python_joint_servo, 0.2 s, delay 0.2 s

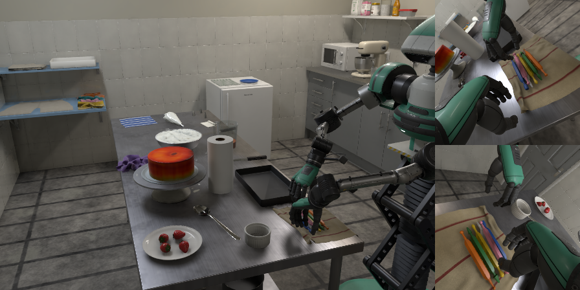R joints 49 32 -65 97 33 -62 37, 511 -36 911, 0 0 -100, 91 41 0, 24, tips 15 27 124, 21 67 125, 4 66 125, -12 67 122, -28 69 109. L joints 63 13 -48 34 83 -77 -83, 589 110 906, 0 1 -100, 0 100 1, 36, tips 15 -21 124, 21 -72 125, 4 -73 125, -13 -73 122, -28 -75 109. Torso joints 354. Base. Camera 1228 1047 1594, -31 -89 -34, -94 33 -1
right.servo_j([0.847, 0.557, -1.139, 1.694, 0.578, -1.075, 0.642])
right.gripper.move(0.024)
right.move_thumb(0.015, 0.027, 0.124)
right.move_index(0.021, 0.067, 0.125)
right.move_middle(0.004, 0.066, 0.125)
right.move_ring(-0.012, 0.067, 0.122)
right.move_little(-0.028, 0.069, 0.109)
left.servo_j([1.099, 0.226, -0.836, 0.601, 1.450, -1.351, -1.446])
left.gripper.move(0.036)
left.move_thumb(0.015, -0.021, 0.124)
left.move_index(0.021, -0.072, 0.125)
left.move_middle(0.004, -0.073, 0.125)
left.move_ring(-0.013, -0.073, 0.122)
left.move_little(-0.028, -0.075, 0.109)
torso.move(0.354)
base.move(0.000, 0.000, 0.000)

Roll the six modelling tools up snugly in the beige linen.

right.servo_j([0.785, 0.479, -1.149, 1.772, 0.340, -1.298, 0.994])
right.gripper.move(0.025)
right.move_middle(0.004, 0.067, 0.125)
right.move_ring(-0.013, 0.068, 0.122)
left.servo_j([1.098, 0.227, -0.836, 0.602, 1.450, -1.350, -1.446])
left.move_thumb(0.015, -0.022, 0.124)
